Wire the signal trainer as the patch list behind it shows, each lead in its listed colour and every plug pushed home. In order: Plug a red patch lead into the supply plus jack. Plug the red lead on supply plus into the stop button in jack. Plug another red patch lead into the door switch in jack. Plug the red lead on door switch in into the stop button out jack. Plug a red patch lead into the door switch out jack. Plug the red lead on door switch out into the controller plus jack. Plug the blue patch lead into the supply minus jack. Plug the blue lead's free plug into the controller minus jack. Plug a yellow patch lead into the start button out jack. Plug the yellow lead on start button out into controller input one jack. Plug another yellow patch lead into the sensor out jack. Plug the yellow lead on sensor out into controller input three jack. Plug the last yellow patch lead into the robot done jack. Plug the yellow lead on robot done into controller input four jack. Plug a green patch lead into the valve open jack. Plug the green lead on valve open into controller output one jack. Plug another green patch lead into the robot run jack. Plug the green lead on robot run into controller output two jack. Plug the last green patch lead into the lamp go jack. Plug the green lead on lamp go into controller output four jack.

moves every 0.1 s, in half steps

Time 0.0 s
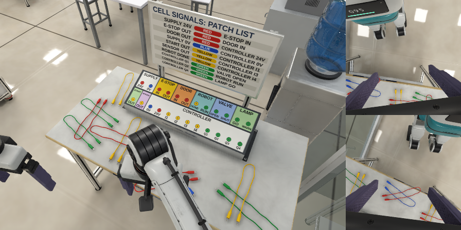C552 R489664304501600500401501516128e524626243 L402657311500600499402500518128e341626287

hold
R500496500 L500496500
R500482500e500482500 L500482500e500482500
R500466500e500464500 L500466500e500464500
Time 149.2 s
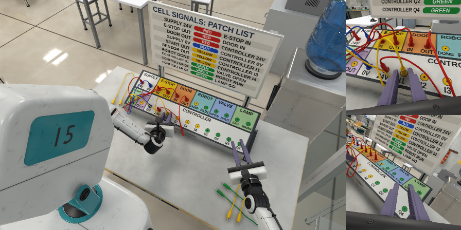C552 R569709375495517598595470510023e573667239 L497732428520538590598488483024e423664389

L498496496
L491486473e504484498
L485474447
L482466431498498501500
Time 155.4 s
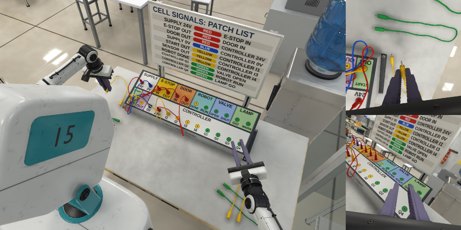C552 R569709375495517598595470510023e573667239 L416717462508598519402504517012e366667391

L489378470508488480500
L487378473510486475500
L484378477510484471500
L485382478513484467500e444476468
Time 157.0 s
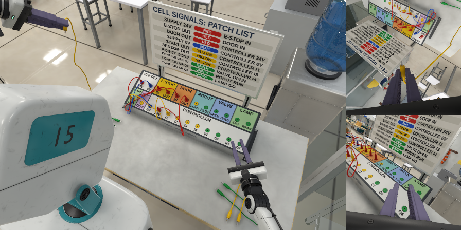C552 R569709375495517598595470510023e573667239 L407614436566558548428568517012e348644378

L574484414501506488500
L579500407498506492500e495506498
L576510406496508496500
L572540420491508500500
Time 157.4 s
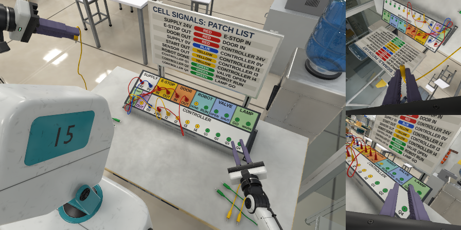C552 R569709375495517598595470510023e573667239 L424613416571554545433572519012e348645378

L568572435487508506500
L565596446483508515500
L565606450479506521500
L561608452478506527500e533500522
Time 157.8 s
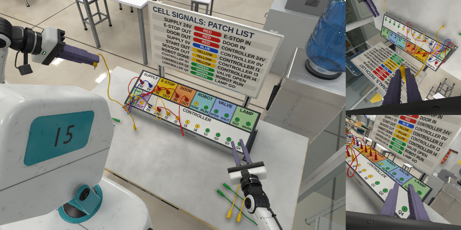C552 R569709375495517598595470510023e573667239 L438631403567565535427567514012e350648381

L557608452477506529500e543494523
L557606452476506532500e556492528
L557604454475504535500
L560602455476502532500
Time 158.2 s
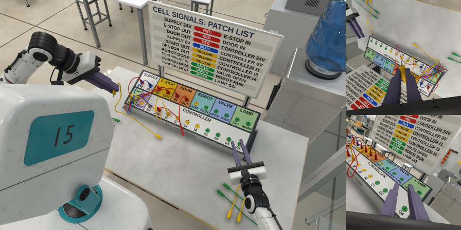C552 R569709375496518598595470510023e573667239 L451654393550585519413549507012e363647387

L563602456477500529500
L560598459480498528500
L557596461485496528500
L558598460491494527500
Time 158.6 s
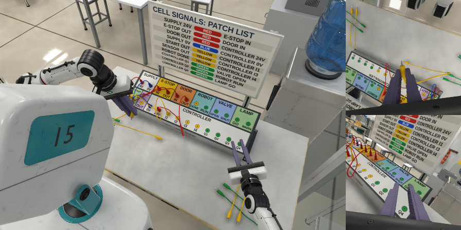C552 R569709375496518598595470510023e573667239 L465676384528596505404529499012e382648393

L562600458495494527500
L563598460501496524500
L561596461504498522500e598512492
L557594458506498517500
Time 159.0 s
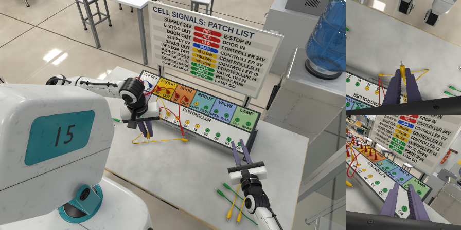C552 R570709375496518598595470510023e573667239 L478698375508600505400508495012e405651393

L554594456509500513500
L552596456511502508500
L552600456511502504500
L555602457507502501500
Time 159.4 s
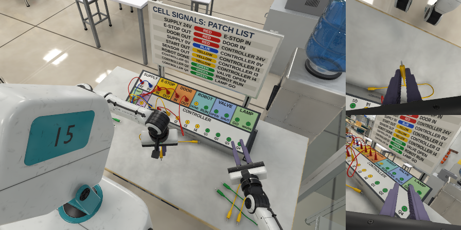C552 R570709375496518598595470510023e573667239 L490720365499599513400500496012e424659388

L557602461506502499500
L550596466504502500500e557546465
L539588472e541540471
L527574482e522532482
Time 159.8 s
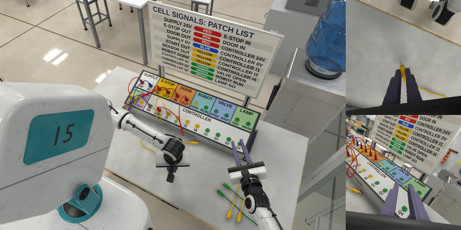C552 R569709375496517598595470510023e573666239 L501741357498599516400498497012e437669380

Re500502500 L514556493e511528490
L506526499e501514497
L502506499e499508498
Le498504501
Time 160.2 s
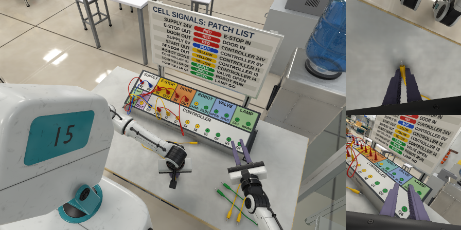C552 R569709375495517598595470510023e573666239 L503749356499599516400499497012e439673378

L500500500
hold
L500500500502500499514
L500500500502500499512
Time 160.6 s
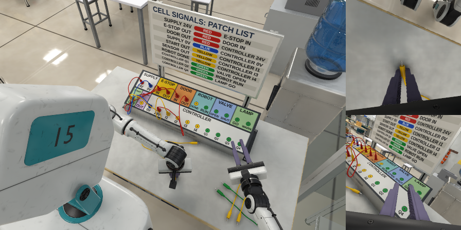C552 R569709375495517598595470510023e573666239 L503749356499599516400500497012e439673379

hold
hold
hold
hold
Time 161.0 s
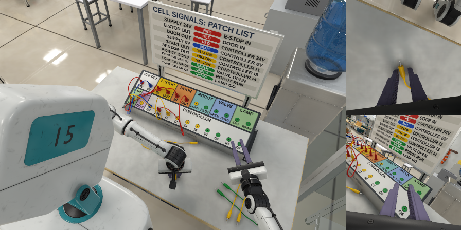C552 R569709375495517598595470510023e573666239 L503749356499599517400500497024e439673379

hold
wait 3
L500496500
L499472503500502500500
L499448503499508498500
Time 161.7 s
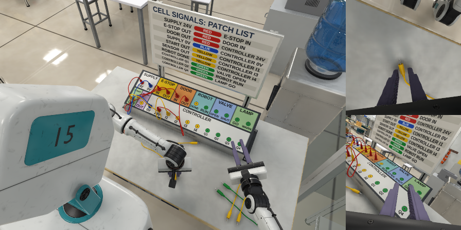C552 R569709375495517598595470510023e573666239 L503745356500599517400500498024e438672379

L499450503501526493500
L501466502500544487500
L501478502501552484500
L501484502501554484500e453490528
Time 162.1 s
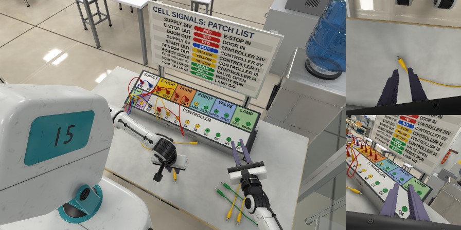C552 R569709375495517598595470510023e573666239 L503737357515598515406510531024e431668384

L501486502502552486500e452490526
L499486503502552486500e446492527
L499484503499552485500
L499484503499552485500
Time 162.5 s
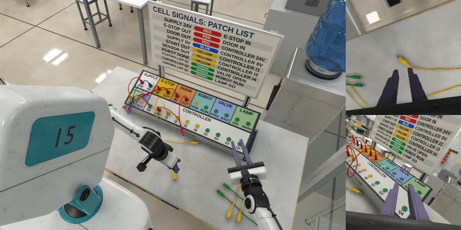C552 R569709375495517598595470510023e573667239 L503734358531595506427520566024e419666390

L499486503502552486500
L498486501502554486500
L500486500501554484500
L501486502501552484500
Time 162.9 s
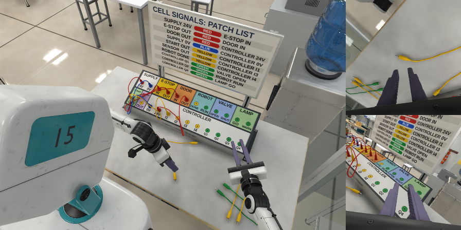C552 R569709375495517598595470510023e573667239 L503731358542590492462525589024e408668393

L499486503502552486500
L500486504501552484500e466512503
L500488504501554484500e474512502
L500490504501554484500
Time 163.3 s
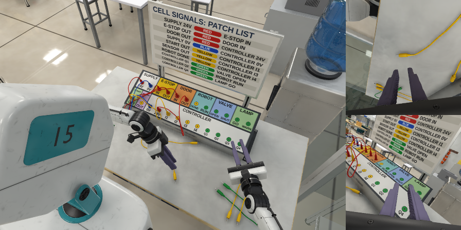C552 R569709375495517598595470510023e573666239 L503728359546585475503527596024e400671394

L500490504501552484500
L499492507502552486500
L503498505502554486500
L503508501501554484500
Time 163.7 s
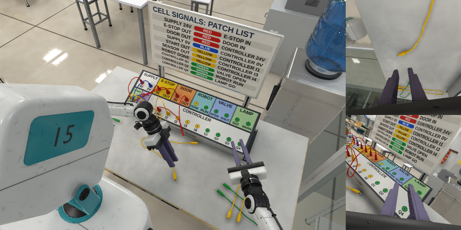C552 R569709375495517598595470510023e573666239 L504727360541580457544524587024e400677393

L502514499503554483500
L501516497503552483500
L501516497501552484500
L501516497501554484500e545512487
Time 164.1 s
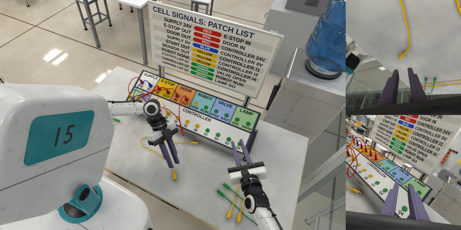C552 R569709375496517598595470510023e573666239 L505730360531576443577516562024e407683391

L500516496503554483500
L500516496503552483500
L501516497504552485500
L501520497504550485500
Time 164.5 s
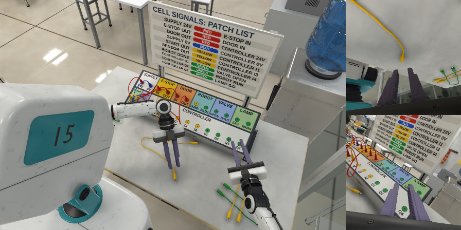C552 R569709375496518598595470510023e573666239 L505734359515574434596504526024e419685387

L502528495501536488500
L501534493501522493500
L500524496
L501508497502502499500
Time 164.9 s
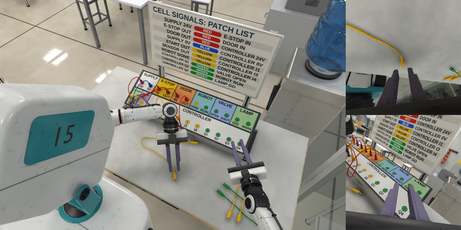C552 R569709375496517598595470510023e573666239 L505739357508573433599499512024e426687383

hold
hold
L500518491
L501536484503500501500
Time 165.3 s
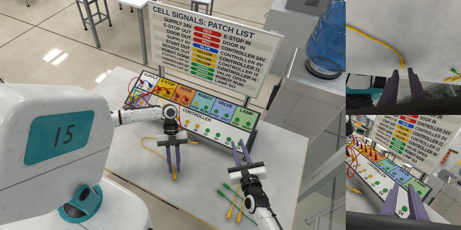C552 R569709375495517598595470510023e573666239 L505742356508574433599499512024e426688383

L500538487e500510496
L501530493
L499518498
hold
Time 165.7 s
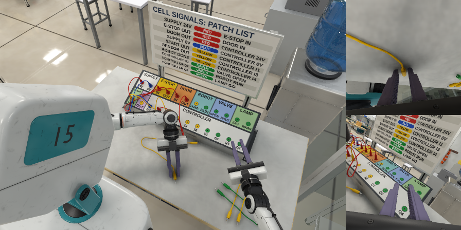C552 R569709375495517598595470510023e573666239 L505747354508574434599500511024e426690382

hold
hold
L500498500500500500477
hold
L500500500
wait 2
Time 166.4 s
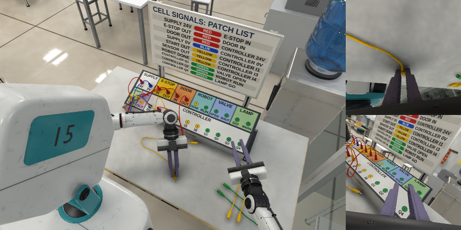C552 R569709375495517598595470510023e573666239 L505747354508574434599500512011e426690382

hold
L497486504
L491458509
L474432515504502498500
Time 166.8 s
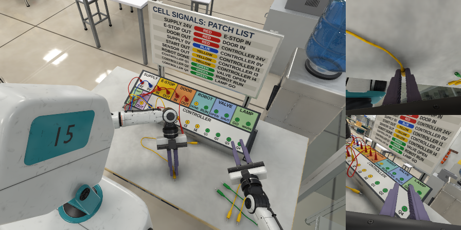C552 R569709375495517598595470510023e573666239 L504743355508575434599499512011e425688383

L450418520506504499500
L431414527512506496500e426450541
L416418537521510494500
L406424544531514491500
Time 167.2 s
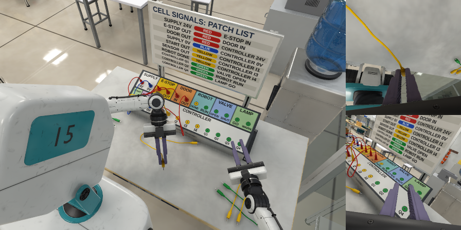C552 R569709375495517598595470510023e573666239 L490725361509581443600495507011e409678392

L402426546537516489500
L400430545543518488500
L399436543546520489500e402444504
L396440542546520489500e394450494
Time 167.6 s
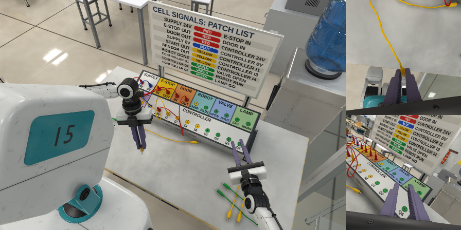C552 R569709375495517598595470510023e573666239 L468709370512595470598485491011e387666395

L394442543545518487500e386460482
L391440545545518487500e385466470
L390436548547520488500e380470456
L392436553547520488500
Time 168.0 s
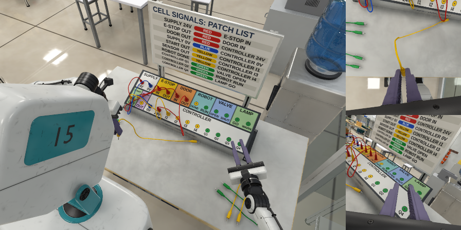C552 R569709375495517598595470510023e573666239 L444696380521598503594480471011e360658388

L393440559547518488500
L405446574547518486500
L424456589547518486500
L457480604546518489500
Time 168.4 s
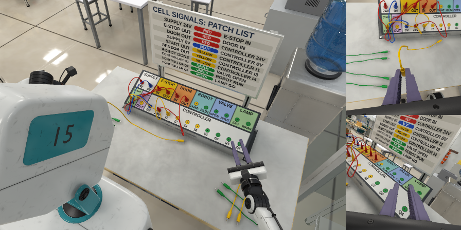C552 R569709375495517598595470510023e573666239 L424684395535588533586484452011e334660369

L501506611547518488500
L542532611548516485500
L572550601548516485500
L586560584548518485500
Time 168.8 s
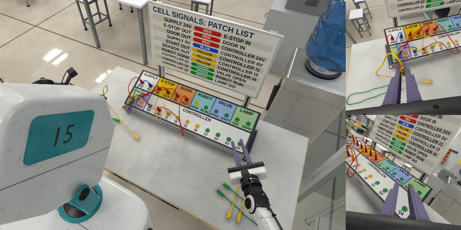C552 R569709375495517598595470510023e573666239 L430691418547569555578496438011e328663362

L586562576547518483500
L583566568543516483500
L583574564536514487500
L578582559526512489500e553552549
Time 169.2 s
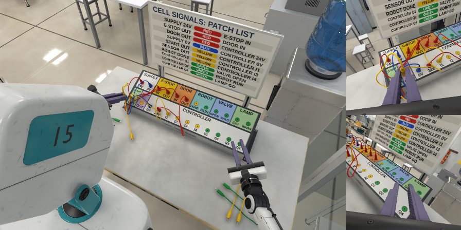C552 R569709375496518598595470510023e573666239 L448705434561543567570510430011e335672370

L566588552516508492500e554554542
L547580541509504496500e548554530
L529568528
L516546519
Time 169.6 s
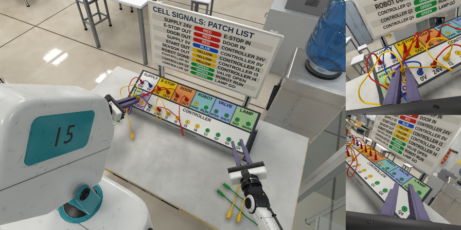C552 R569709375496517598595470510023e573666239 L458722444565535568568514428011e345682377

L508522507
hold
hold
hold
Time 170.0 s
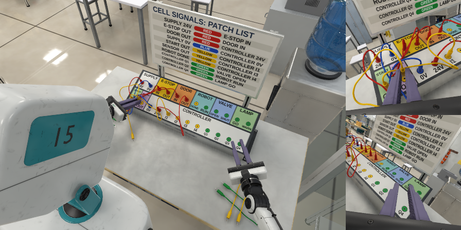C552 R569709375495517598595470510023e573666239 L459725445564536568568514428011e346684377

L501502502
L500510504
L499518507
L501518506
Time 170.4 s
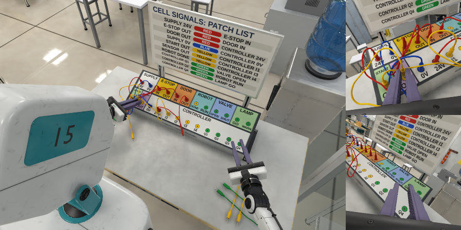C552 R569709375495517598595470510023e573666239 L459727446565536568568514428011e347685377

L501514506
L501514506
L499518507
L501516506
